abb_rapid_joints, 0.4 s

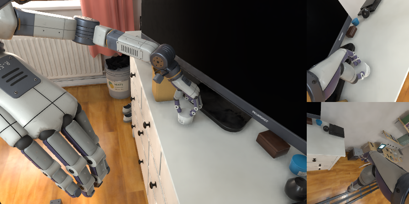R joints 92 24 -60 91 -122 103 -125, 602 -87 390, 1 0 -100, 100 0 1, 96, tips 15 -12 123, 21 106 124, 4 106 125, -13 107 122, -28 104 102. L joints 49 59 -52 71 65 -48 11, 639 479 54, 1 -1 -100, -100 -4 -1, 31, tips 19 -24 123, 23 -71 124, 6 -69 124, -9 -40 59, -21 -40 53. Torso joints 854. Camera 783 -237 634, -29 74 -60, 93 38 3
T_ROB_R: MoveAbsJ [92.3,23.8,-60.1,91.3,-121.9,102.8,-124.7], vmax, fine, tool0;
T_ROB_R: g_MoveTo 96.0;
T_ROB_R: Set_thumb [15.0,-11.9,123.1];
T_ROB_R: Set_index [21.1,105.6,124.2];
T_ROB_R: Set_middle [4.0,106.2,125.3];
T_ROB_R: Set_ring [-12.5,106.7,121.6];
T_ROB_R: Set_little [-28.1,104.4,102.2];
T_ROB_L: MoveAbsJ [48.8,58.9,-51.9,70.6,65.0,-47.6,10.9], vmax, fine, tool0;
T_ROB_L: g_MoveTo 30.5;
T_ROB_L: Set_thumb [19.4,-24.1,123.0];
T_ROB_L: Set_index [23.1,-70.8,124.4];
T_ROB_L: Set_middle [6.0,-68.5,124.1];
T_ROB_L: Set_ring [-9.4,-40.3,59.0];
T_ROB_L: Set_little [-21.0,-39.7,53.0];
Set_torso [854.3];

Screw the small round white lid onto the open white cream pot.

T_ROB_L: MoveAbsJ [51.6,50.5,-47.2,47.0,94.3,-57.0,-52.4], vmax, fine, tool0;
T_ROB_L: g_MoveTo 33.3;
T_ROB_L: Set_thumb [15.1,-22.6,123.9];
T_ROB_L: Set_index [24.0,-71.4,125.4];
T_ROB_L: Set_middle [6.2,-70.7,125.0];
T_ROB_L: Set_ring [-10.0,-41.2,61.6];
T_ROB_L: Set_little [-21.2,-40.1,56.4];
Set_torso [852.7];
